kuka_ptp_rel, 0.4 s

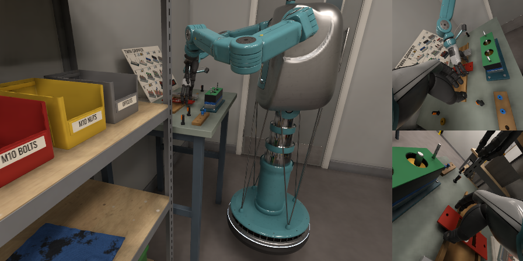R joints 82 23 -102 79 103 -36 -36, 496 -16 876, 1 2 -100, 17 99 2, 69, tips 15 5 124, 24 87 125, 6 92 126. L joints 67 50 -61 112 81 -66 -10, 454 147 1004, 0 2 -100, -42 91 2, 21, tips 15 -29 125, 23 -64 126, 6 -65 126. Torso joints 342. Base. Camera 294 1220 1210, 11 -92 -37, -99 -13 3

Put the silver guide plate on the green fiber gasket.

R: PTP_REL {A1 2.51, A2 3.38, A3 1.74, A4 3.07, A5 1.06, A6 -3.08, A7 0.01}
R: GRIP(70.2)
R: SET_middle({middle_x 1.2, middle_y -6.5, middle_z -1.0})
L: GRIP(21.0)
